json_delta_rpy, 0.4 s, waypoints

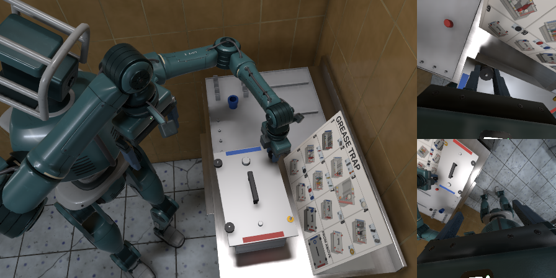R 351 29 562, 0 0 -100, 0 -100 0, 110. L 463 368 160, -1 0 -100, 83 -56 -1, 28. Base. Camera 706 -197 1144, -38 42 -83, 80 59 -7

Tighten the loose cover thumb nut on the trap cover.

{"right": {"position": {"x": -0.2, "y": 0.1, "z": 0.2}}, "left": {"position": {"x": -0.2, "y": 0.1, "z": 0.1}, "rotation": {"roll": -0.4, "pitch": -0.8, "yaw": -51.5}, "grip": 0.21}, "base": {"forward": 0.1, "left": 0.0, "turn_left": 0.0}}
